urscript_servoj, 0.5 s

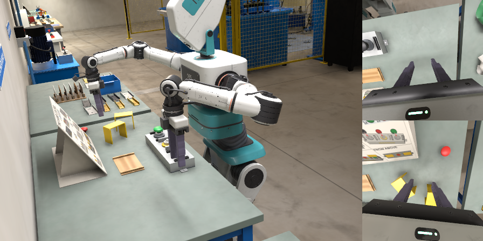R joints 113 54 -112 81 106 -92 38, 500 -365 982, -7 3 -100, -24 -97 -1, 62. L joints 113 80 -95 117 102 -104 -141, 361 380 1018, 1 0 -100, -2 100 0, 59. Torso joints 348. Base. Camera 715 1454 1606, -31 -88 -37, -93 36 -8
servoj([1.9664, 0.9373, -1.9541, 1.4168, 1.8583, -1.5989, 0.6707]) # right
rq_move(131) # right
servoj([1.9699, 1.3946, -1.6517, 2.0334, 1.7724, -1.8129, -2.4603]) # left
rq_move(138) # left
set_torso([0.348])
set_base([0.000, 0.000, 0.0000])

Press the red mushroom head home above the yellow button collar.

servoj([1.8222, 0.7568, -1.9572, 0.8018, 1.8526, -1.5637, 0.2450]) # right
servoj([1.9697, 1.3937, -1.6519, 2.0326, 1.7728, -1.8133, -2.4601]) # left
set_base([0.000, 0.000, -0.0003])
